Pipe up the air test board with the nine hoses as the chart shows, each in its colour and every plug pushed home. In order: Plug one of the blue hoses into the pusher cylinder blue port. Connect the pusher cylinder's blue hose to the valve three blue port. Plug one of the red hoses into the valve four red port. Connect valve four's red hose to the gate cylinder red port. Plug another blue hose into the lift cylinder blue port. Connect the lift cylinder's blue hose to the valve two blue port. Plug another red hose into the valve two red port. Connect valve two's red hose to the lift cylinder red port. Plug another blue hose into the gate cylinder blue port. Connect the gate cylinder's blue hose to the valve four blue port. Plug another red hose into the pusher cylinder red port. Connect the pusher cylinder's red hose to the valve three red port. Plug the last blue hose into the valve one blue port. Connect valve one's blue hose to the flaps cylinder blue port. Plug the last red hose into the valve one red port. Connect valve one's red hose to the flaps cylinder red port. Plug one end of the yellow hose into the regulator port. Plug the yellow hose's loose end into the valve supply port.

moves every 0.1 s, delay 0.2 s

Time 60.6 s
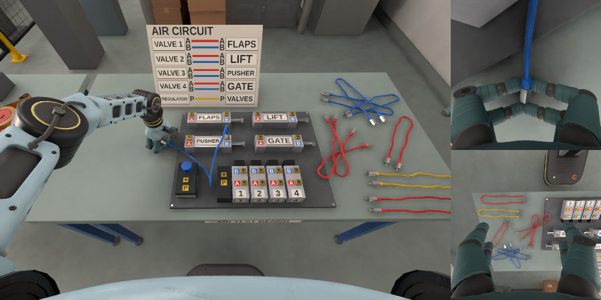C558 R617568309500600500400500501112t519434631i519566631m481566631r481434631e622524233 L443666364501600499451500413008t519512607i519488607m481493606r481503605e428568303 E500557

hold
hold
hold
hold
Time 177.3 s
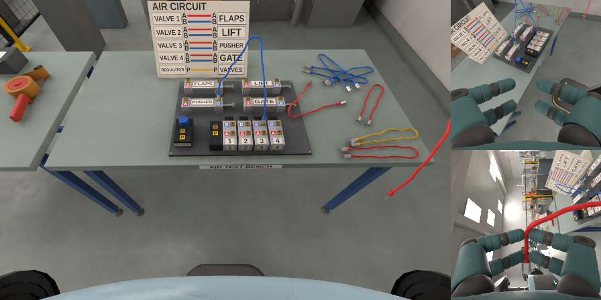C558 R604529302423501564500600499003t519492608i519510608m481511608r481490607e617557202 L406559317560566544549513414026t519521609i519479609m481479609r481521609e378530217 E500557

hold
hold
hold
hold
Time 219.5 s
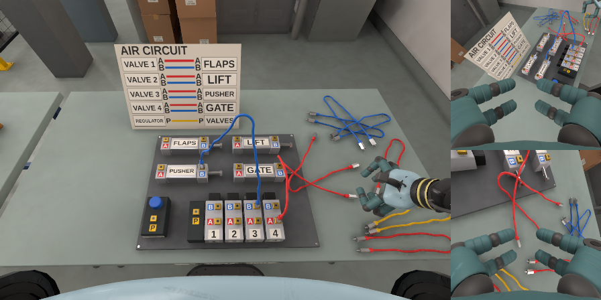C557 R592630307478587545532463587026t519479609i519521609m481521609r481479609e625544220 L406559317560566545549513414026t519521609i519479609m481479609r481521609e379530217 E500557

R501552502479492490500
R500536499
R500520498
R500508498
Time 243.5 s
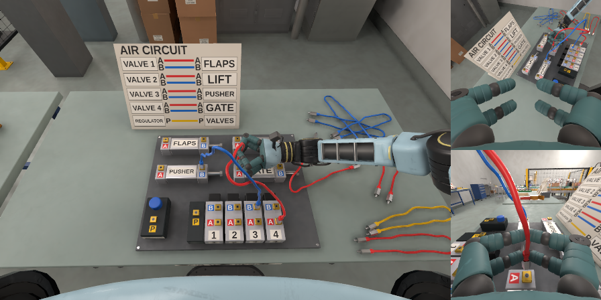C558 R507632331401511500500500600000t519495607i519506608m481511608r481490608e597571290 L406559317560566544549513414026t519521609i519479609m481479609r481521609e379530216 E500557

R502505499
R501505499
R501505499
hold
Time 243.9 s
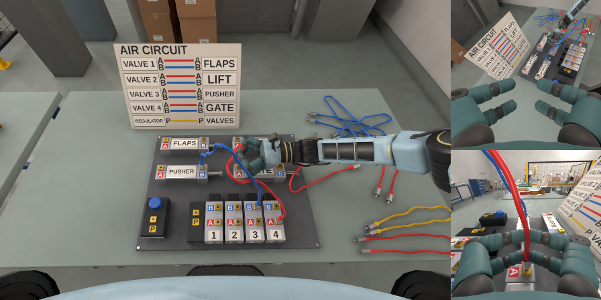C558 R508635331401516500500501600000t519495607i519506608m481511608r481490608e596571290 L406559317560566544549513414026t519521609i519479609m481479609r481521609e379530216 E500557

hold
hold
hold
R501502499
R501504499
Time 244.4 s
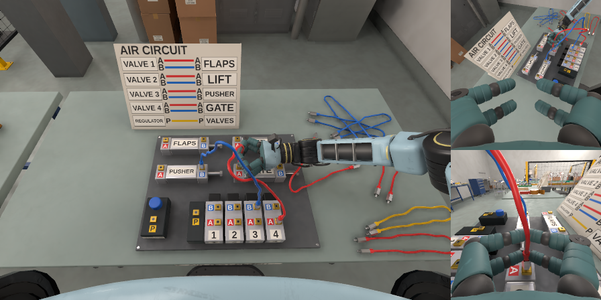C558 R508636331401516500500501600000t519495607i519506608m481511608r481490608e596572291 L406559317560566544549513414026t519521609i519479609m481479609r481521609e379530216 E500557

R502505499
R502506499
R501507499
R501508499
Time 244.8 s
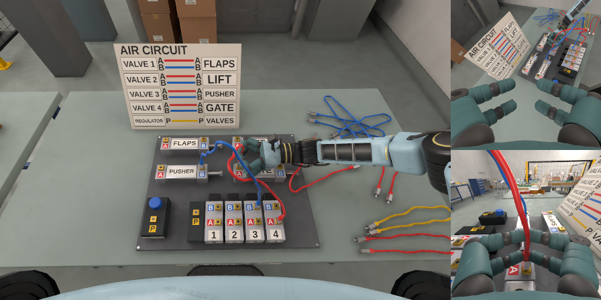C558 R508636332401516500500501600000t519495607i519506608m481511608r481490608e595572291 L406559317560566544549513414026t519521609i519479609m481479609r481521609e379530216 E500557

R501509499
R501509499
R500507499
hold
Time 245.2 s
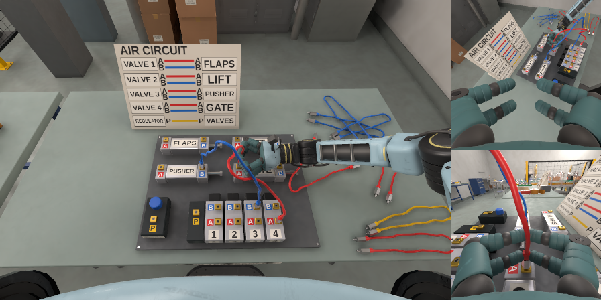C558 R508638332401516500500501600000t519495607i519506608m481511608r481490608e595573291 L406559317560566544549513414026t519521609i519479609m481479609r481521609e379530217 E500557

hold
R502505499500500500500
hold
hold
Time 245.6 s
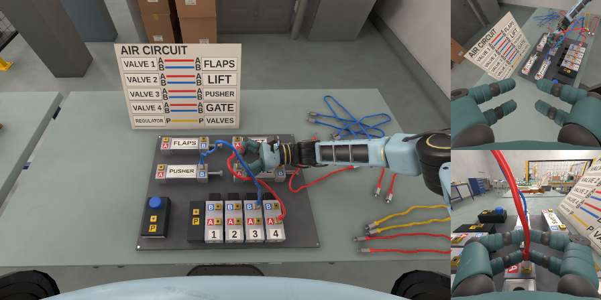C558 R508638332401516500500500600000t519495607i519506608m481511608r481490608e594573291 L406559317560566544549513414026t519521609i519479609m481479609r481521609e379530217 E500557

R501502499t500506496i500490492m500489492r500511492
R501498499t500497499i500499497m500497496r500503496
Rt500488502i500510501m500507500r500493500
R501498499t500485502i500515502m500510501r500489501
Ri500516502m500510501r500489501
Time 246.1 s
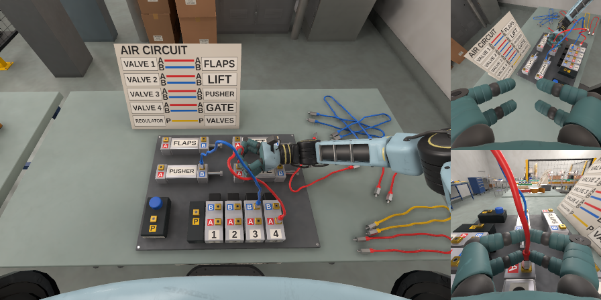C558 R508638332401517500500501600000t519494607i519506607m481511608r481490608e595573291 L406559317560566544549513414026t519521609i519479609m481479609r481521609e379530217 E500557

R503498498i500509501m500506501r500493501
R515495498i500503500m500502500r500498500
R531492499500501501500t500499500
R547485501497504501500i500499500
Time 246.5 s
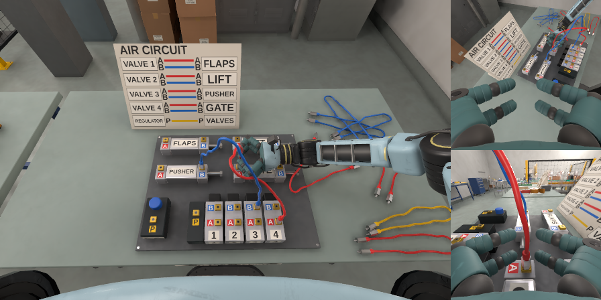C558 R508637331401516500500501600026t519480609i519522609m481521609r481479609e595572290 L406559317560566544549513414026t519521609i519479609m481479609r481521609e379530216 E500557

R557480502493510501500
R559478505485523500500
R556479508477536500500
R555480511471545499500
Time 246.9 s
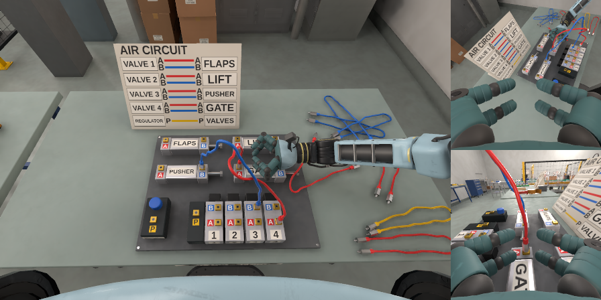C558 R522633332401516505505504600027t519479609i519521609m481521609r481479609e604568285 L406559317561566544549513414026t519521609i519479609m481479609r481521609e379530216 E500557

R556481513468547499500
R559482516466547499500
R560484518466546499500
R560489519466544498500
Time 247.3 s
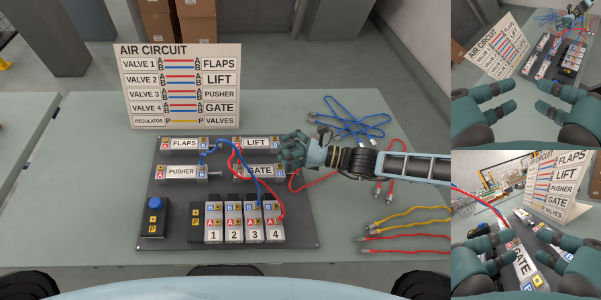C558 R541627337414525544550532580026t519479609i519521609m481521609r481479609e620559267 L406559317561566544549513414026t519521609i519479609m481479609r481521609e378530216 E500557

R559494519466541498500
R561502519465540497500
R563510519462540496500e499491504 Le500500499
R562521517459541495500e494495519
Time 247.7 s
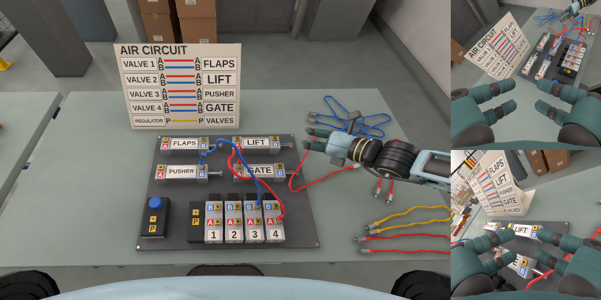C558 R563623344445549567580554526026t519479609i519521609m481521609r481479609e626553252 L406559317560566544549513414026t519521609i519479609m481479609r481521609e378530217 E500557

R559530515458541494500
R552539513459541492500
R546546510460542490500
R536548506463541488500
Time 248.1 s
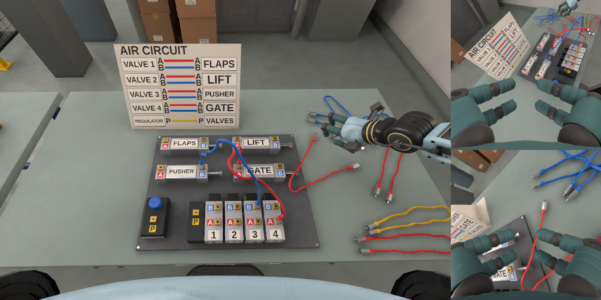C558 R585630349478581555579548461026t519479609i519521609m481521609r481479609e625550257 L406559317560566544549513414026t519521609i519479609m481479609r481521609e378530217 E500557

R527545502468538487500
R516533500478528489500
hold
R502506500496506496500
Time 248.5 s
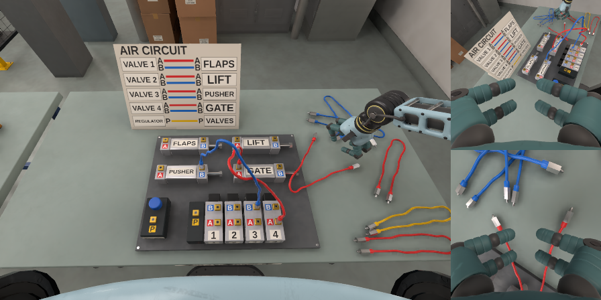C558 R599647350505599517551512415026t519479609i519521609m481521609r481479609e614552277 L406559317560566544549513414026t519521609i519479609m481479609r481521609e379530216 E500557

hold
hold
hold
hold
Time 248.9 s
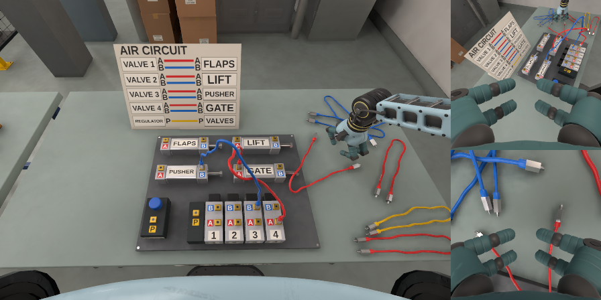C558 R601651349512599505539500408026t519479609i519521609m481521609r481479609e609555284 L406559316560566544549513414026t519521609i519479609m481479609r481521609e379530216 E500557

hold
B505497500
B516491500
B529483500
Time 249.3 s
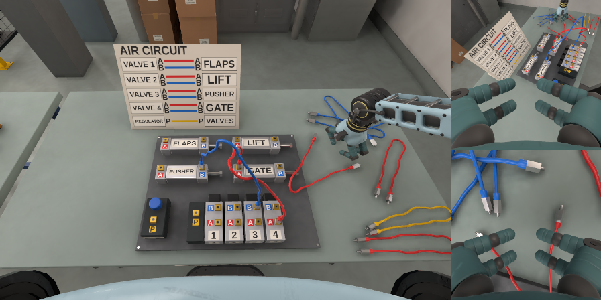C558 R601651350513599505539500408026t519479609i519521609m481521609r481479609e608555284 L406559317560566544549513414026t519521609i519479609m481479609r481521609e379530216 E500557

B539478500
B542476500
B539478500
B529483500
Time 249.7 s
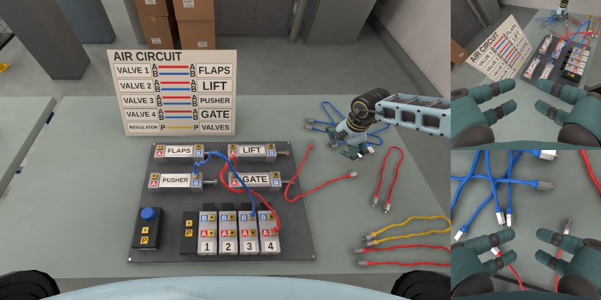C557 R602651351513599506539500408026t519479609i519521609m481521609r481479609e609555286 L406559317561566545549514414026t519521609i519479609m481479609r481521609e380531218 E500557

B516491500
hold
hold
hold
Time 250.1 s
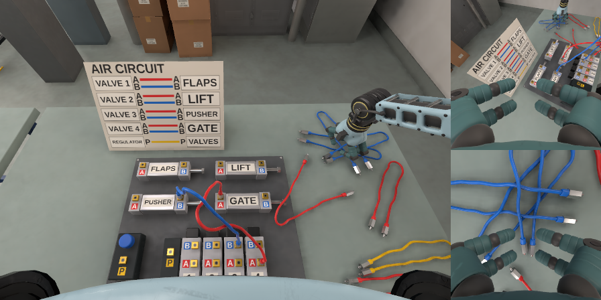C558 R600652348512599505539500408026t519479609i519521609m481521609r481479609e607554281 L405559315560567544549513414026t519521609i519479609m481479609r481521609e377530212 E500557

hold
hold
hold
hold
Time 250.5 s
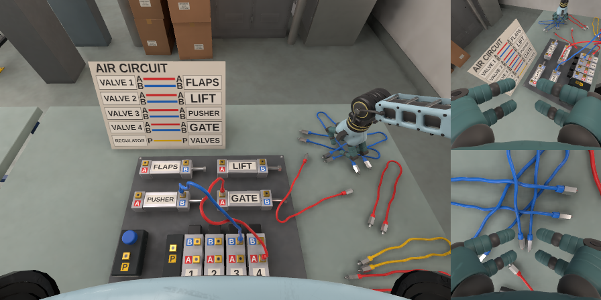C557 R601651350513599505539500408026t519479609i519521609m481521609r481479609e609555285 L406559317561566545549513414026t519521609i519479609m481479609r481521609e379531217 E500557

hold
hold
hold
hold
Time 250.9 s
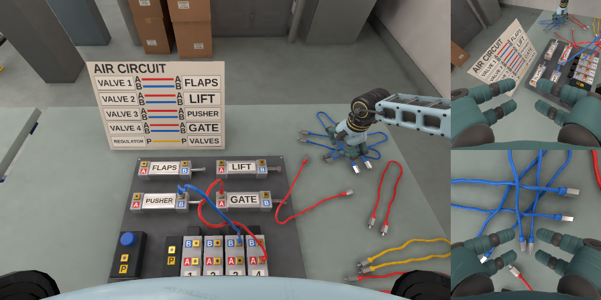C558 R601651350513599505539500408026t519479609i519521609m481521609r481479609e608555284 L406559316560566544549513414026t519521609i519479609m481479609r481521609e379530216 E500557

hold
R498505503501498498500
R496511507503496496500
R494515511503494494500
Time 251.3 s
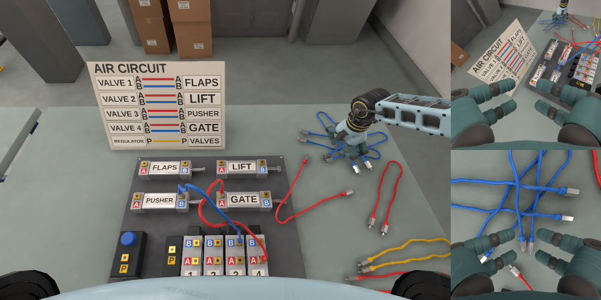C558 R601652350513599505539500408026t519479609i519521609m481521609r481479609e608555284 L406559317560566544549513414026t519521609i519479609m481479609r481521609e379530216 E500557

R494517512503494494500
R497516509503496495500
R500515505
R503512502
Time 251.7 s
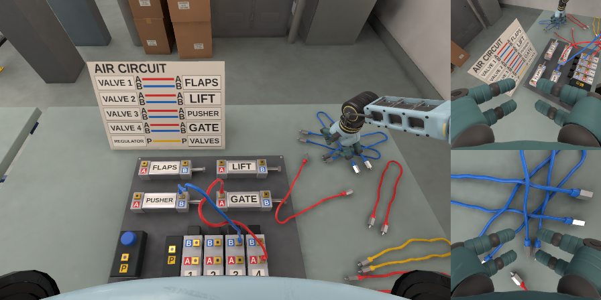C558 R600656353518598508544500410026t519479609i519521609m481521609r481479609e604558288 L406559317560566544549513414026t519521609i519479609m481479609r481521609e379530216 E500557

R503510500
R503508498
R503506496500500500500
R504505494
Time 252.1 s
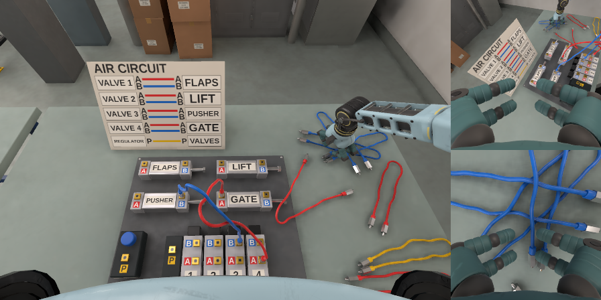C558 R600661355520597510545500411026t519479609i519521609m481521609r481479609e601561289 L406559316560566544549513414026t519521609i519479609m481479609r481521609e379530216 E500557

R505504493
R505504492m500500501e505504495
R505503493e506504493
R503502496m500502502
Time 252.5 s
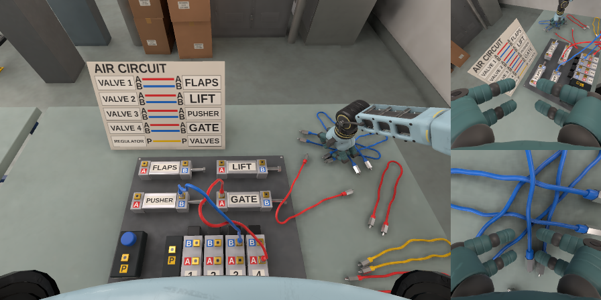C558 R601663354520597510545500411026t519479609i519521609m481520608r481479609e602562289 L406559317560566544549513414026t519521609i519479609m481479609r481521609e379530216 E500557

R501501500
R499501501
Rm500502502
hold
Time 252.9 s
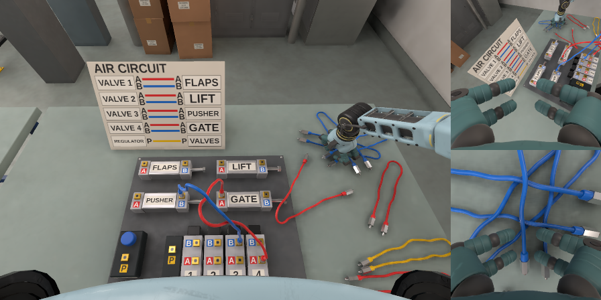C558 R602664353520597510545500411026t519479609i519521609m481520609r481479609e603563287 L406559317560566544549513414026t519521609i519479609m481479609r481521609e379530216 E500557

Rm500502501
Rm500502501
hold
R501500499499500503500t500505500i500495500m500495500r500505500
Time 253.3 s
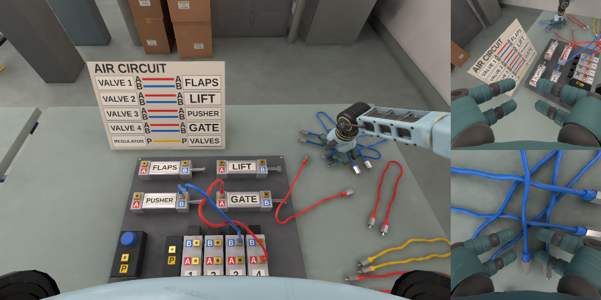C558 R602664353520598510545500411026t519479609i519521609m481521609r481479609e603563288 L406559317560566544549513414026t519521609i519479609m481479609r481521609e379530216 E500557

R501501499495500509500
R501502499494500511500t500505500i500495500m500495500r500505500
R501501500496500509500t500505500i500495500m500495500r500505500
R500500500t500505500i500495500m500495500r500505500
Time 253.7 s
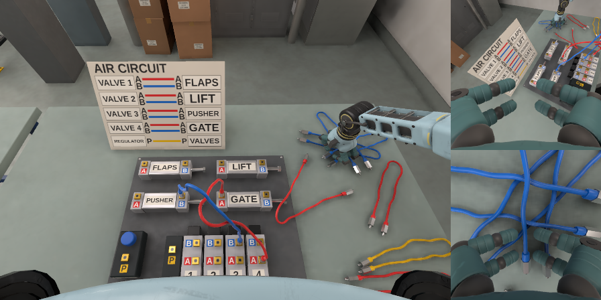C558 R602664353514599507545499411018t519483609i519517609m481517609r481483609e603564288 L406559317560566544549513414026t519521609i519479609m481479609r481521609e379530216 E500557

Rt500505500i500495500m500495500r500505500
Rt500505500i500495500m500495500r500505500
Rt500505500i500495500m500500499r500499500
Rt500505500i500495500m500500499r500499500
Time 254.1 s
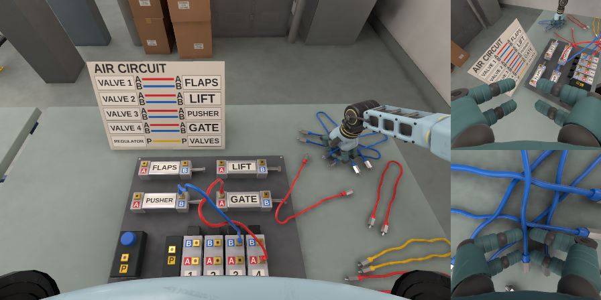C558 R601664353508600504545500411007t519489609i519512609m481512610r481488609e602566288 L406559317560566544549513414026t519521609i519479609m481479609r481521609e379530216 E500557

Rt500505499i500494499
Rt500501498i500498498m500499499r500501499
Rt500505496i500493494m500493496r500507496
Rt500509493i500488490m500488492r500512492
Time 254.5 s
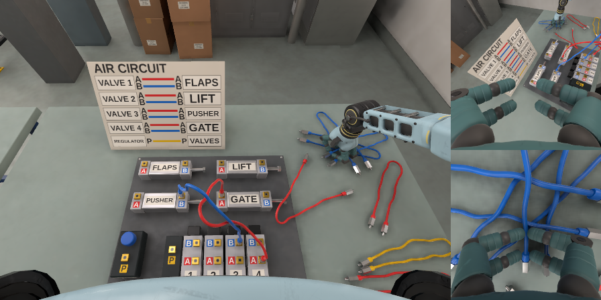C558 R601664353508600504545500411002t519492611i519510611m481513609r481487609e602566287 L406559317560566544549513414026t519521609i519479609m481479609r481521609e379530216 E500557

Rt500511491i500485487m500485489r500515489
Rr500513490
Ri500485488m500487490
Rt500510492
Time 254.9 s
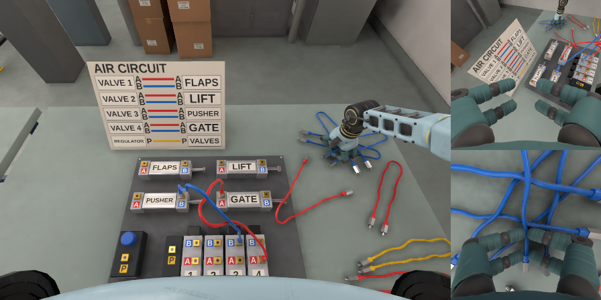C558 R601664353509600504545500411001t519492610i519509609m481511608r481489608e602566287 L406559317560566544549513414026t519521609i519479609m481479609r481521609e379530216 E500557

hold
hold
hold
hold
Rt500506494i500490492m500491493r500509493
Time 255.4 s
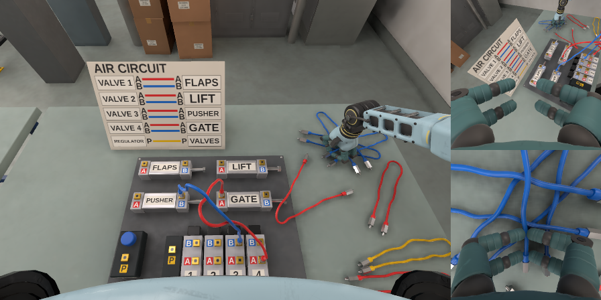C558 R601664353509600504545500411001t519492610i519509609m481510608r481489608e602566287 L406559317560566544549513414026t519521609i519479609m481479609r481521609e379530216 E500557

Rt500499498i500499497m500498498r500502498
Rt500494499i500505499m500504500r500496500
Rt500494500i500506500m500504501r500496501
Rt500494501i500506501m500504501r500496501
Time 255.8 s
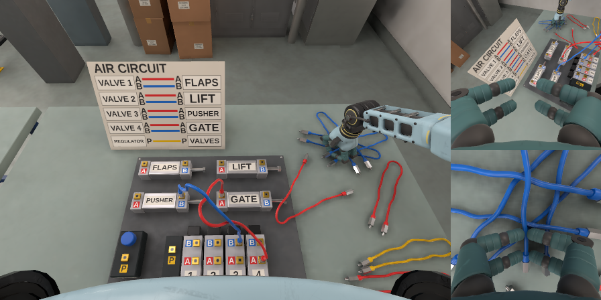C558 R601664353508600504545500411003t519491609i519510609m481512609r481488608e602566288 L406559317560566544549513414026t519521609i519479609m481479609r481521609e379530216 E500557

Rt500498501i500503501r500498501
R500500499i500501500m500501500
R500501499
Rm500499500
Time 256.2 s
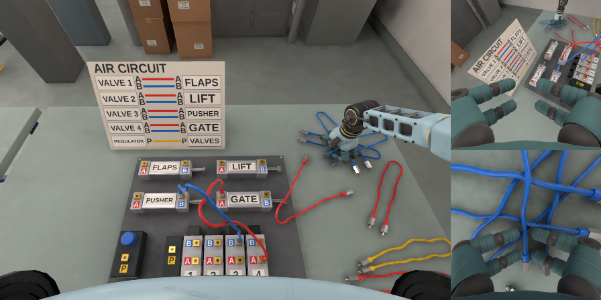C558 R601664353509600504545500411015t519485609i519515609m481516609r481485609e602566288 L406559317560566544549513414026t519521609i519479609m481479609r481521609e379530216 E500557

hold
hold
Rt500505500i500495501m500495500r500505500
Rm500495500
Rt500505500i500495500m500495500r500505500
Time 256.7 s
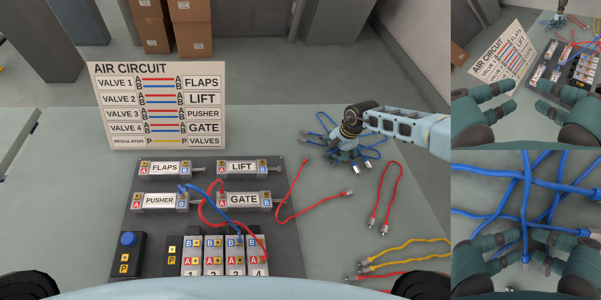C558 R601665353509600504545500411014t519485610i519515609m481515609r481485609e602566288 L406559317560566544549513414026t519521609i519479609m481479609r481521609e379530216 E500557

Rt500505499i500495499m500500499r500500499
Rt500506500i500494500m500500499
Rt500506499
Rt500503497i500496496m500495497r500505497
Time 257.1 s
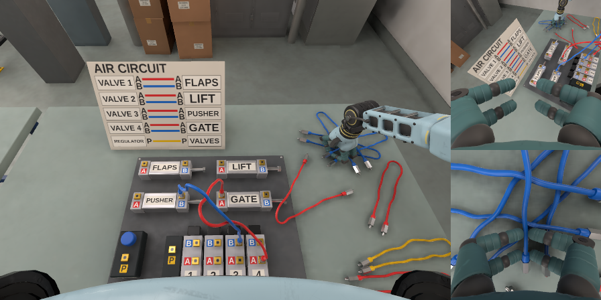C558 R601665353508600504545500411004t519490610i519510610m481512610r481487610e602566288 L406559317560566544549513414026t519521609i519479609m481479609r481521609e379530216 E500557

Rt500507493i500490491m500489493r500511494
Rt500510490i500485487m500485489r500515490
Rt500511491i500484487m500485489r500515489
hold
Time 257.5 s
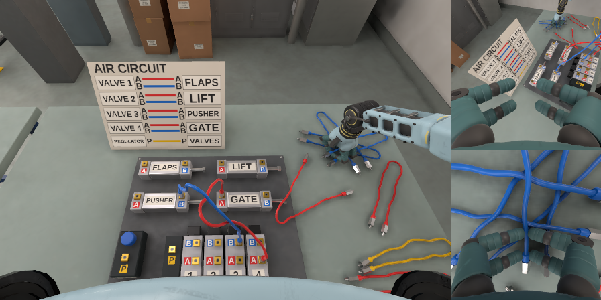C558 R601665353509600504545500411003t519491610i519510610m481511609r481488609e602566288 L406559317560566544549513414026t519521609i519479609m481479609r481521609e379530216 E500557

hold
hold
hold
hold
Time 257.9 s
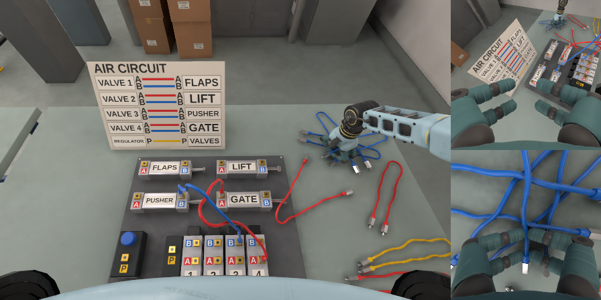C558 R601665353509600504545500411002t519492610i519510609m481511609r481489609e602566288 L406559317560566544549513414026t519521609i519479609m481479609r481521609e379530216 E500557

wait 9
R501485499501500503500
R502471499504500508500
R503460500512501523500
R503454500521502538500
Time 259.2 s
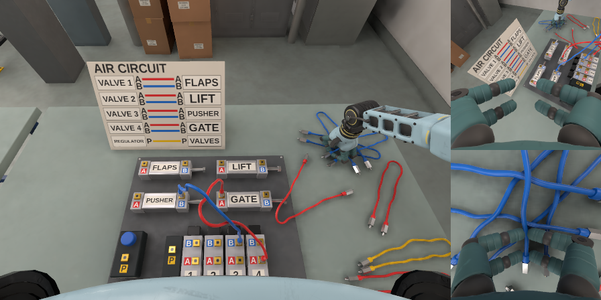C558 R601664353508600505545501411002t519492610i519510609m481511609r481489609e603565287 L406559317560566544549513414026t519521609i519479609m481479609r481521609e379530216 E500557

R505447501530505545500
R509441503536508544500i500485488
R512437504537512537500
R513436504534515531500
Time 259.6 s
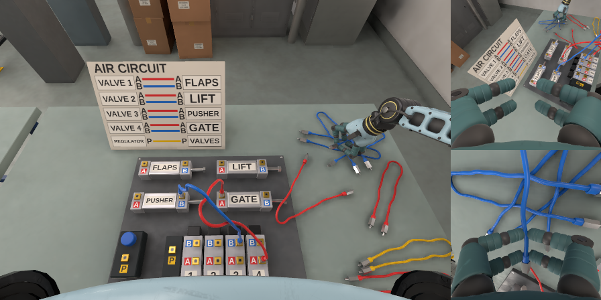C558 R600649353474593524537533413002t519492610i519510609m481511609r481489609e616561272 L406559316561566544549513414026t519521609i519479609m481479609r481521609e379530216 E500557

R511436502530515527500
R509437500526514525500
R506437498523511524500
R503437497521508523500
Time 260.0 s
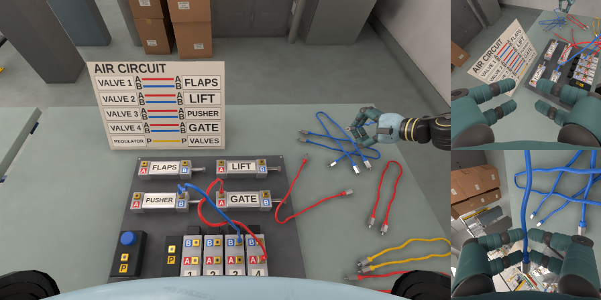C558 R603628356450560563504574433002t519492610i519509609m481511609r481489609e625559254 L406559317560566544549513414026t519521609i519479609m481479609r481521609e378530216 E500557

R502437498519505520500
R501436499518503518500
R502436499515501514500
R503436498513500510500t500510492
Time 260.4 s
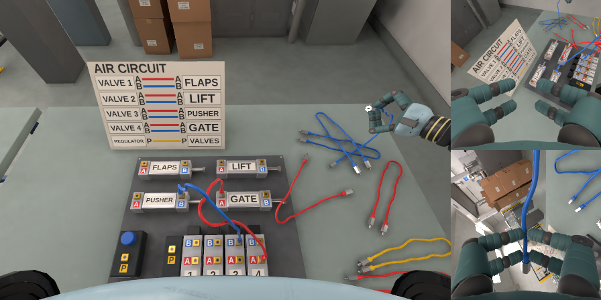C558 R604606356446528579477586454002t519492610i519509609m481511609r481489609e627555245 L406559317560566544549513414026t519521609i519479609m481479609r481521609e378530216 E500557

R503435497511499506500
R503435497509499503500
R502435497508499500500
R501435497508499497500
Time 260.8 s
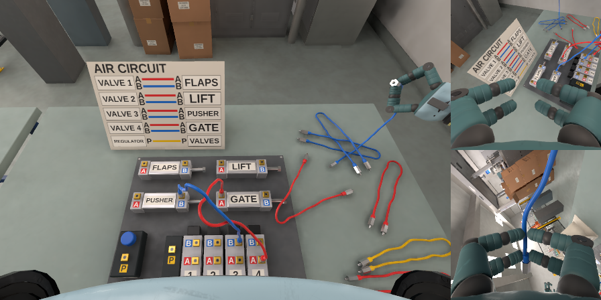C558 R605583356444508583465588468002t519492610i519509609m481511609r481489609e627549240 L406559317560566544549513414026t519521609i519479609m481479609r481521609e378530216 E500557

R501435496508499495500e500491487
R500436496508500493500
R501435495508501491500
R501436495508502490500
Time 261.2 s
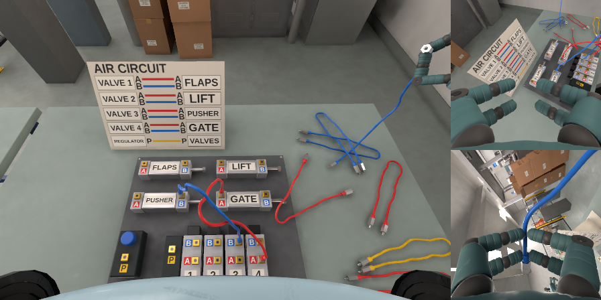C558 R605561355444502583468591476002t519492610i519509609m481511609r481489609e627544235 L406559317560566544549513414026t519521609i519479609m481479609r481521609e378530217 E500557

R501439495508503490500
R500447495507503491500
R500464496
hold
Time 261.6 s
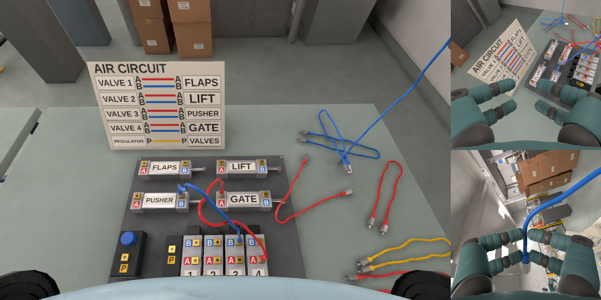C558 R606539354445501584478596485002t519492610i519509609m481511609r481489609e627541232 L406559317560566544549513414026t519521609i519479609m481479609r481521609e378530217 E500557

hold
R500498499501500500500
R500499499
hold
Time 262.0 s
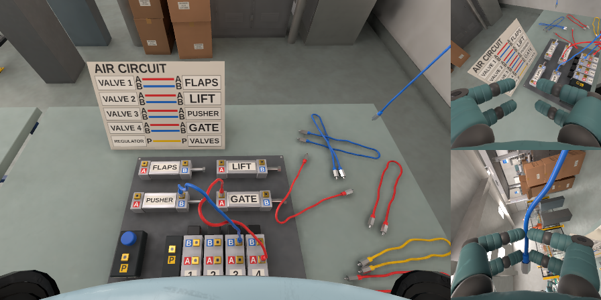C558 R606530353447501585483598488002t519492610i519509609m481511609r481489609e627540231 L406559317560566544549513414026t519521609i519479609m481479609r481521609e378530217 E500557

hold
hold
hold
hold
